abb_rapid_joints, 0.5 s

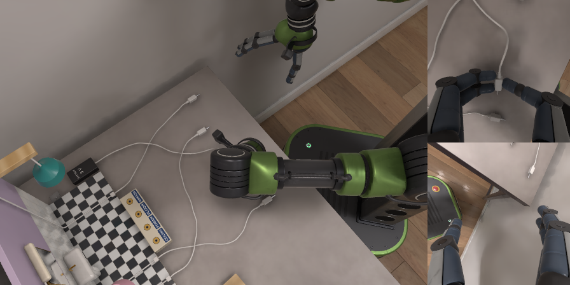R joints -23 -15 118 19 -110 30, 375 -61 867, 43 18 -88, 90 -14 41, 126, tips 0 -75 146, 12 74 147, -12 74 147. L joints 12 -8 101 37 -112 50, 403 204 809, 17 -10 -98, -55 -84 0, 8, tips 0 13 129, 12 -12 131, -12 -12 131. Torso joints 683. Camera 379 499 1684, 9 -37 -92, -98 -20 -2
T_ROB_R: MoveAbsJ [-23.0,-14.8,117.9,18.9,-110.3,29.9], vmax, fine, tool0;
T_ROB_R: g_MoveTo 126.1;
T_ROB_R: Set_thumb [0.0,-74.8,145.6];
T_ROB_R: Set_index [11.5,73.6,146.7];
T_ROB_R: Set_middle [-11.5,73.6,146.7];
T_ROB_L: MoveAbsJ [11.5,-7.9,100.9,37.4,-112.4,49.8], vmax, fine, tool0;
T_ROB_L: g_MoveTo 8.1;
T_ROB_L: Set_thumb [0.0,12.8,129.3];
T_ROB_L: Set_index [11.5,-12.3,130.9];
T_ROB_L: Set_middle [-11.5,-12.4,130.6];
Set_torso [683.3];

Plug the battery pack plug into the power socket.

T_ROB_L: MoveAbsJ [15.5,-10.0,104.5,41.1,-109.4,49.3], vmax, fine, tool0;
T_ROB_L: g_MoveTo 0.0;
T_ROB_L: Set_thumb [0.0,9.4,127.6];
T_ROB_L: Set_index [11.5,-10.0,129.7];
T_ROB_L: Set_middle [-11.5,-10.3,129.5];
